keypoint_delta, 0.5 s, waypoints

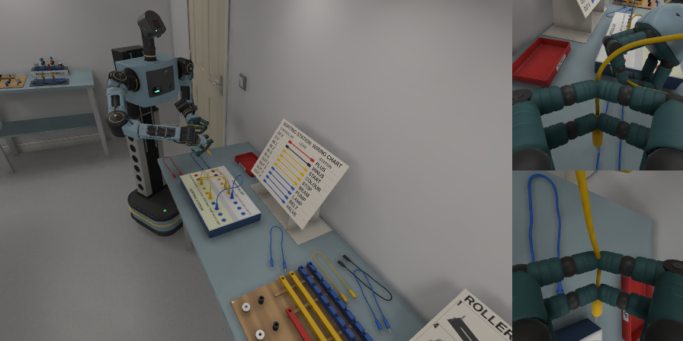R -207 753 1240, 24 68 69, 66 -64 40, 0, tips 19 -5 108, 19 5 108, -19 6 108, -19 -6 108. L -229 701 1307, 63 37 -69, -73 -5 -69, 0, tips 19 4 109, 19 -6 109, -19 -7 108, -19 6 108. Base. Camera 862, 5 58 81, 100 -9 0

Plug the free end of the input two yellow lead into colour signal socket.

R444492463568429528581432494t500512490i500483484m500482483r500517483 L552465459480451471484451466t500487487i500519480m500517483r500482482 B500500500
